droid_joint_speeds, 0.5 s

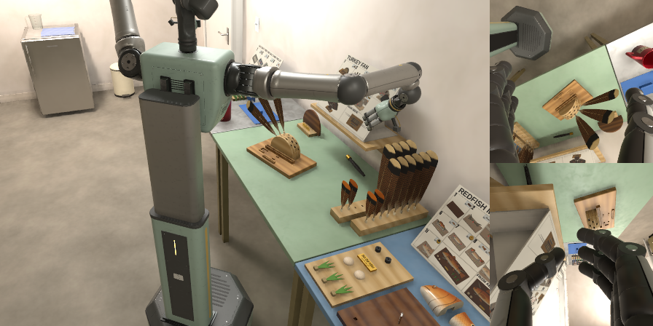R joints 64 106 -67 71 -80 44 -71, 341 -674 391, 44 44 -79, -68 73 3, 15, tips 0 -17 145, 23 16 147, 0 15 147, -23 15 146. L joints 151 30 -128 105 -76 48 -17, 479 199 564, 0 0 -100, 99 16 0, 126, tips 0 76 145, 23 -74 147, 0 -74 147, -23 -74 147. Torso joints 942. Base. Camera -1193 -636 1120, 80 26 -54, 32 -95 1

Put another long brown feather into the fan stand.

[-1.21, -0.08, 0.48, -0.70, 0.08, 0.68, -0.49, 0.89, 0.000, -0.002, -0.001, 0.000, 0.000, 0.000, 0.000, -0.001, 0.002, 0.000, 0.000, 0.000, 0.01, 0.00, 0.00, -0.01, -0.01, 0.01, -0.02, 0.00, 0.000, 0.000, 0.000, 0.000, 0.000, 0.000, 0.000, 0.000, 0.000, 0.000, 0.000, 0.000, -0.006, 0.000, 0.000, 0.000]
